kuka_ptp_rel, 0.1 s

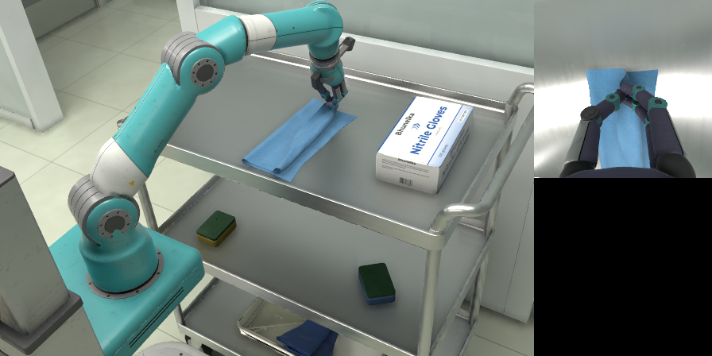R joints 25 40 61 -6 77 45, 569 -171 898, 33 13 -94, -9 -98 -17, 0, tips 0 -3 123, 10 4 123, -10 4 124. Torso joints 409. Camera -414 -735 1604, 62 48 -63, 55 -83 -10

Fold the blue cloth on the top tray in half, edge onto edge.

PTP_REL {A1 2.98, A2 3.85, A3 -4.51, A4 4.33, A5 4.16, A6 -4.35}
